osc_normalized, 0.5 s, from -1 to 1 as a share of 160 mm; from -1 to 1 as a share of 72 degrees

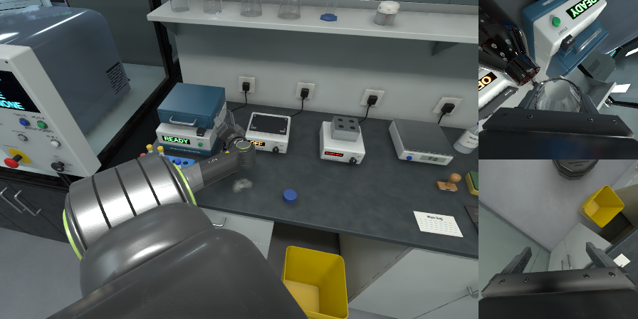R 641 -234 219, 0 0 -100, 0 100 0, 110. L 436 689 184, 23 95 -21, -59 31 75, 68. Camera 100 70 738, 38 58 -72, 84 -54 0

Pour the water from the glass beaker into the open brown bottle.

[0.000, 0.000, 0.000, 0.000, 0.000, 0.000, -1.00, 0.040, 0.079, -0.118, -0.370, 0.172, -0.001, -0.06]
